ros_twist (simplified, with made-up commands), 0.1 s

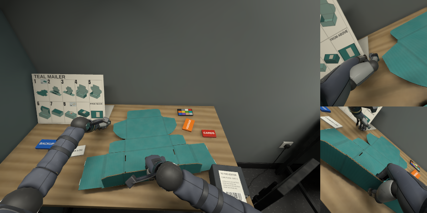R 409 52 929, -4 13 -99, 96 29 0, 0, tips 15 37 124, 21 50 125, 5 49 125, -13 47 122, -28 88 110. L 672 336 866, 4 -16 -99, -98 -22 0, 0, tips 53 -89 73, 23 -80 105, 4 -84 111, -13 -78 106, -32 -68 91. Base. Camera 135 3 1522, 77 2 -64, 3 -100 0

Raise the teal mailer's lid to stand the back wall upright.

right_twist: {linear: {x: 0.002, y: -0.004, z: 0.013}, angular: {x: 0.13, y: 0.08, z: -0.07}}
right_gripper: {position: 0.000}
right_thumb: {thumb_x: 0.000, thumb_y: 0.000, thumb_z: 0.000}
right_index: {index_x: 0.000, index_y: 0.000, index_z: 0.000}
right_middle: {middle_x: 0.000, middle_y: 0.000, middle_z: 0.000}
right_ring: {ring_x: 0.000, ring_y: 0.000, ring_z: 0.000}
right_little: {little_x: 0.000, little_y: 0.000, little_z: 0.000}
left_twist: {linear: {x: 0.033, y: -0.024, z: -0.002}, angular: {x: 0.14, y: 0.01, z: -0.06}}
left_gripper: {position: 0.000}
left_thumb: {thumb_x: 0.000, thumb_y: 0.000, thumb_z: 0.000}
left_index: {index_x: 0.000, index_y: 0.000, index_z: 0.000}
left_middle: {middle_x: 0.000, middle_y: 0.000, middle_z: 0.000}
left_ring: {ring_x: 0.000, ring_y: 0.000, ring_z: 0.000}
left_little: {little_x: 0.000, little_y: 0.000, little_z: 0.000}
cmd_vel: {linear: {x: 0.000, y: 0.000}, angular: {z: 0.00}}
